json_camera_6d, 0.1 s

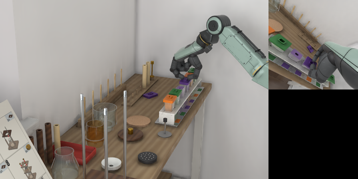R 203 -41 1771, 7 88 47, -91 -14 39, 3, tips 22 39 130, 24 69 131, 8 53 82, -14 50 73. Base. Camera 681, 1 -94 -35
{"arm": {"position": [0.203, -0.041, 1.771], "rotation": [-0.410, 0.453, -0.792, -0.909, -0.139, 0.392], "gripper": 0.003, "thumb": [0.022, 0.039, 0.130], "index": [0.024, 0.069, 0.131], "middle": [0.008, 0.053, 0.082], "ring": [-0.014, 0.050, 0.073]}, "base": [0.000, 0.000, 0.000]}

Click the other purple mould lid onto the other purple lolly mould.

{"arm": {"position": [0.203, -0.041, 1.771], "rotation": [-0.410, 0.453, -0.792, -0.909, -0.139, 0.392], "gripper": 0.007, "thumb": [0.022, 0.037, 0.129], "index": [0.024, 0.075, 0.131], "middle": [0.008, 0.051, 0.087], "ring": [-0.014, 0.049, 0.078]}, "base": [0.000, 0.000, 0.000]}
